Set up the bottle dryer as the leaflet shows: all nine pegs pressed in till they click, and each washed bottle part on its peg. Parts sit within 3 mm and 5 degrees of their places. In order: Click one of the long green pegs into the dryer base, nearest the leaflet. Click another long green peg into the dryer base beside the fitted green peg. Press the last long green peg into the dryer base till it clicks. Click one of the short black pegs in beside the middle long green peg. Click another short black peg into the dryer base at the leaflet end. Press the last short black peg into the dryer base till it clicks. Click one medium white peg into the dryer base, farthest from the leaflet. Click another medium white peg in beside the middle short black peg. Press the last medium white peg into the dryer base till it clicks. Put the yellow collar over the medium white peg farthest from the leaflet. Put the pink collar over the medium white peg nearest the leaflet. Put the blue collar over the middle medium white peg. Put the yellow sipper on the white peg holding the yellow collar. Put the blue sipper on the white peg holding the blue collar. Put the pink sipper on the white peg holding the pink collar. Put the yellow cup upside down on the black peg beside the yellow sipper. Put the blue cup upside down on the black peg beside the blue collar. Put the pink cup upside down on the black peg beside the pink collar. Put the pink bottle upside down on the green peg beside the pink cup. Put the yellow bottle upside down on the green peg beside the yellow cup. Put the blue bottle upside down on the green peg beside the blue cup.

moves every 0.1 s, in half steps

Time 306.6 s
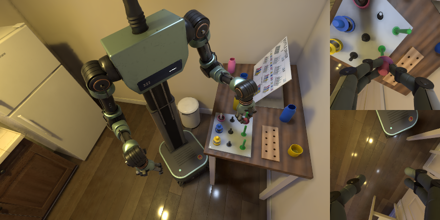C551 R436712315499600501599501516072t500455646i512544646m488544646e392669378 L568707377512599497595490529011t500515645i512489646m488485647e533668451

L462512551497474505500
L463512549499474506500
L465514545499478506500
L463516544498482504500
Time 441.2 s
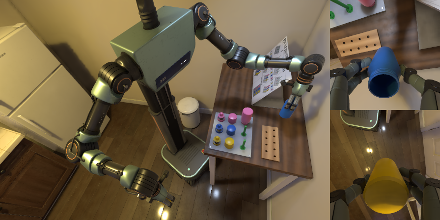C551 R457692283500600501584501446048t500468645i512533647m488533646e384634318 L625701386489599487559517579048t500533645i512468647m488467646e568653441

L430488457478508518500
L429488459478506518500
L430488462478506518500
L430488462478508518500
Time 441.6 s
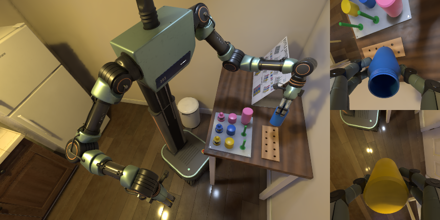C551 R457692282500600501584501446048t500468645i512533647m488533646e384634318 L612699377477594474560534572048t500533645i512468647m488467646e564657443

L432486462478508518500
L431484464477506520500
L430482470479504521500
L427480471477506520500
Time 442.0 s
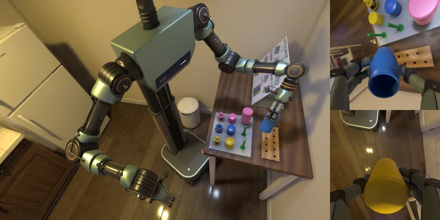C551 R457692282500600501584501446048t500468645i512533647m488533646e385634318 L594695367461583460556556561048t500533645i512468647m488467646e558660444

L429480472477506520500
L426478473477504520500
L428476479476504522500
L426478482475504524500
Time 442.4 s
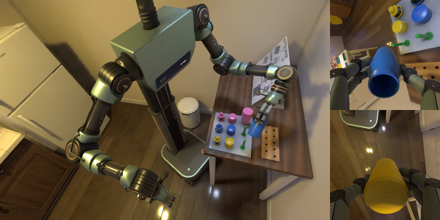C551 R457692282500600501584501446048t500468645i512533647m488533646e385634318 L580691361450570450550571550048t500533645i512468647m488467646e552664446

L426478484475504524500
L425478481475502524500
L428478483474502525500
L433478487474502525500
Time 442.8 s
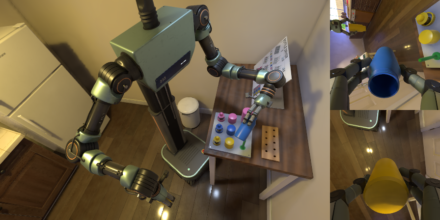C551 R457692282500600501584501446048t500468645i512533647m488533646e385634318 L561685356437547439535588532048t500533645i512469647m488467646e543668449

L435478491474502525500
L438480495474500525500
L441480498475500528500
L448482502476500526500
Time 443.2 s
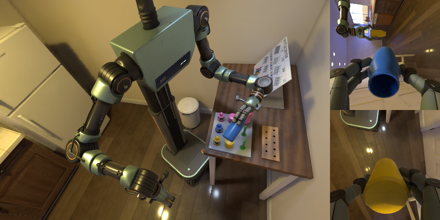C551 R457692282500600501584501446048t500468645i512533647m488533646e385634318 L548680354430522432517598514048t500533645i512469647m488467646e533670451

L456484503478500523500
L467488504481498520500
L476492504487498514500
L482494505491500509500
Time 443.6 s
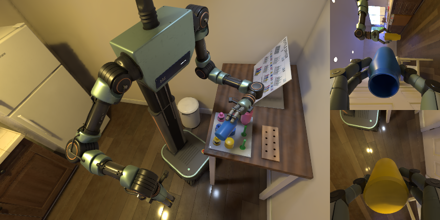C551 R457692282500600501584501446048t500468645i512533647m488533646e385634318 L540677354429504430503600502048t500533645i512469647m488467646e526671453

L489494504495500506500
hold
hold
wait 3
L500500504
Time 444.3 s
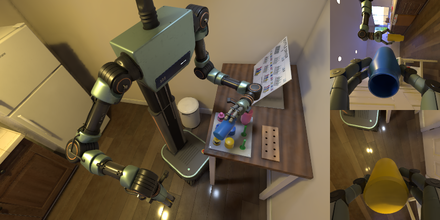C551 R457692282500600501584501446048t500468645i512533647m488533646e385634318 L538677354429499430500600499048t500533645i512469647m488467646e524671453

L502500505
hold
hold
hold
L499498502 B500500502
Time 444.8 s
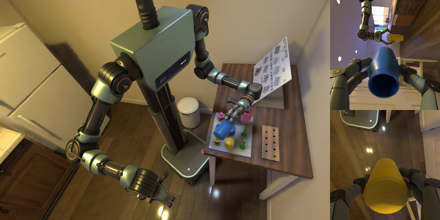C551 R457692282500600501584501447048t500468645i512533647m488533646e385634318 L539677354429499430500600499048t500533645i512469647m488467646e525671453

B499500508
B498501518
B497501528
B496501536
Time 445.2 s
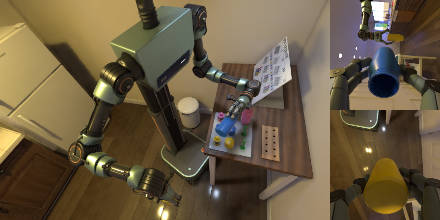C551 R465692283500600501588501452048t500468645i512533647m488533646e389634315 L542677360433499425500600499048t500533645i512469647m488467646e523671456

B494501545
B493502553
B493502560
B493501564
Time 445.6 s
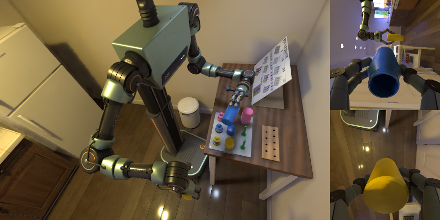C551 R483692287500600501594501465048t500468645i512533647m488533646e405634307 L548677374444499417500600499048t500533645i512469647m488467646e515671467

B492501571
B491502574
B490502579
B490502580
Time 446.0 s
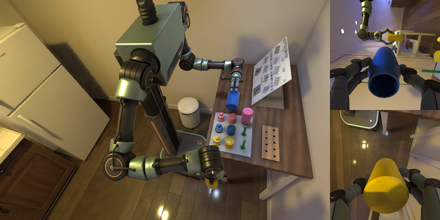C551 R513692299499600501599501490048t500468645i512533647m488533646e429634300 L555677400467499406500600499048t500533645i512469647m488467646e500671481

B491502580
B491502581
B491502579
B491502577
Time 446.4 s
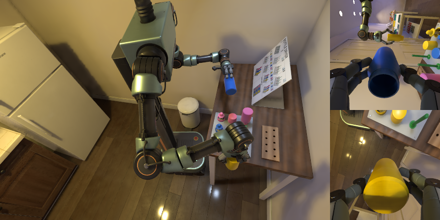C551 R539692319499600501599501514048t500468645i512533647m488533646e457634299 L555677427491499400500600499048t500533645i512469647m488467646e482671492

B491502572
B492501567
B492501563
B493502557
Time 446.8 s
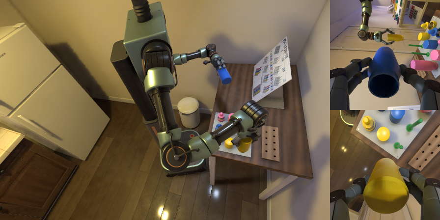C551 R555692339499600501594501533048t500468645i512533647m488533646e480634303 L549677447511499401501600499048t500533645i512469647m488467646e465671497

B494502549
B495501541
B496501533
B498501523
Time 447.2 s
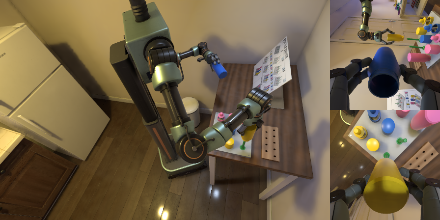C551 R562692351499600500590501543048t500468645i512533647m488533646e494634309 L545677458522499402501600499048t500533645i512469647m488467646e454671498

B499500513
hold
hold
hold
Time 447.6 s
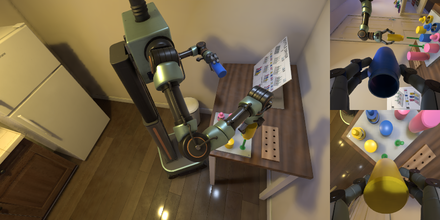C551 R564692353499600501589501545048t500468645i512533647m488533646e496634310 L544677460524499403501600499048t500533645i512469647m488467646e452671498

hold
hold
R495500502
R496506500
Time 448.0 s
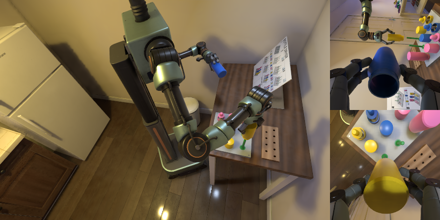C551 R563692353499600500589501545048t500468645i512533647m488533646e496634309 L544677460524499403501600499048t500533645i512469647m488467646e452671498

R496512500
R494516499
R494522499498502499500
R494524499
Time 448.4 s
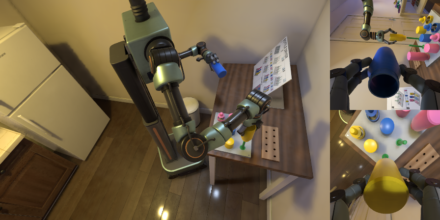C551 R563697353499600500590501545048t500468645i512533647m488533646e494637311 L544677460524499403501600499048t500533645i512469647m488467646e452671498

R495524502
R497526501
R499528502
R499528502
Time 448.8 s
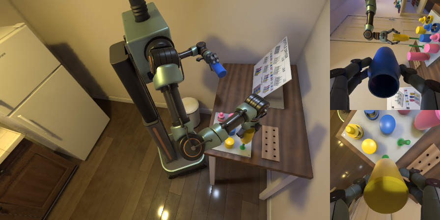C551 R563702353499600500590501545048t500468645i512533647m488533646e492643315 L544677460524499403501600499048t500533645i512469647m488467646e452671498

R497526501
R497526501
R497526501
R497528501
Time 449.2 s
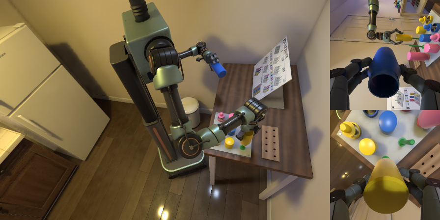C551 R563709353499600500590501545048t500468645i512533647m488533646e490648319 L544677460524499403501600499048t500533645i512469647m488467646e452671498

R497528501
R495526502
R496526500
R497528501
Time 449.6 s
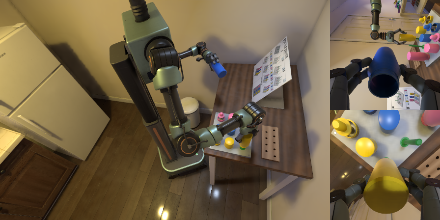C551 R563715353499600500590501545048t500468645i512533647m488533646e488651323 L544677460524499403501600499048t500533645i512469647m488467646e452671498

R499526502
R497524501
R497522501
R497518501
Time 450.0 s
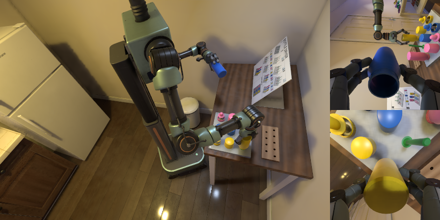C551 R563722353499600500590501545048t500468645i512533647m488533646e487655327 L544677460524499403501600499048t500533645i512469647m488467646e452671498

R497512501
R497508501
R497504501
hold
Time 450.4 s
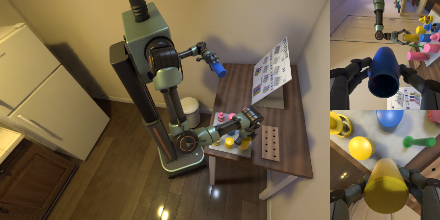C551 R563724353499600500590501545048t500468645i512533647m488533646e487656328 L544677460524499403501600499048t500533645i512469647m488467646e452671498

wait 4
R497496501
hold
Lt500484497
hold
hold
R499498502
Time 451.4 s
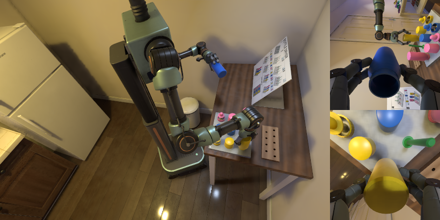C551 R563724353499600500590501545048t500468645i512533647m488533646e487656328 L544677460524499403501600499048t500533646i512469647m488468647e452671498

R499502502
R500502500
R500502500
hold
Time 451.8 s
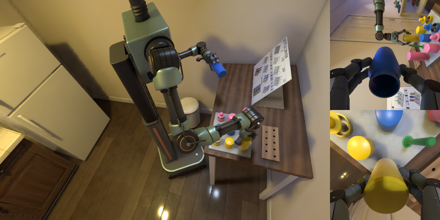C551 R563724353499600500590501545048t500468645i512533647m488533646e487656329 L544677460524499403501600499048t500533646i512469647m488468647e452671498

R497502501
hold
R497502501
hold
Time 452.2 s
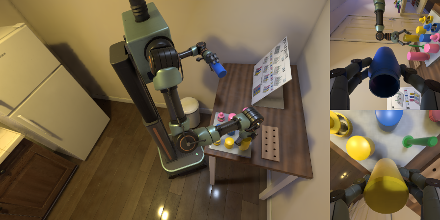C551 R563725353499600500590501545048t500468645i512533647m488533646e487657329 L544677460524499403501600499048t500533646i512469647m488468647e452671498

R497500501
R497500501
R497502501
R497498501
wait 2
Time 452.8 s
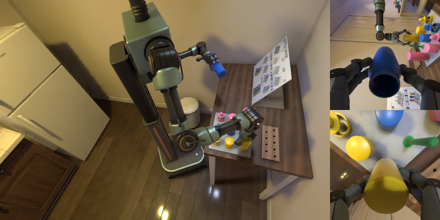C551 R563726353499600500590501545048t500468645i512532646m488533646e487657330 L544677460524499403501600499048t500533646i512469647m488468647e452671498

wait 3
Rt500515497
Rt500507499i500493499m500494499
Rt500499500i500501500m500501500
Rt500499500i500502500m500502500
Rt500498500i500503500m500503500
Rt500497500i500504500m500504500
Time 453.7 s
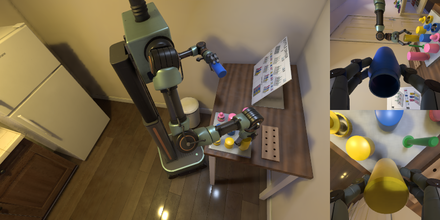C551 R563725353499600500590501545053t500465645i512535647m488535646e487657330 L544677460524499403501600499048t500533646i512469647m488468647e452671498

Rt500491500i500509500m500509500
Rt500489500i500510500m500510500
Ri500507500m500507500
hold
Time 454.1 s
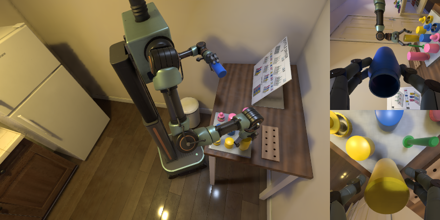C551 R563726353499600500590501545071t500455645i512544647m488544646e487657330 L544677460524499403501600499048t500533646i512469647m488468647e452671498

hold
hold
R497488501
R496476503
R497466501
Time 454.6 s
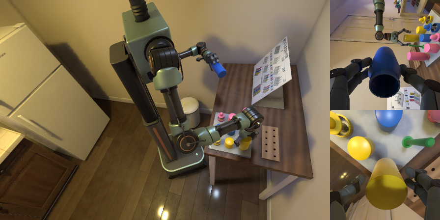C551 R563723353499600500590501545073t500454645i512544647m488545646e487656328 L544677460524499403501600499048t500533646i512469647m488468647e452671498

R498454499
R498442499
R497434501
R494436508504500502500
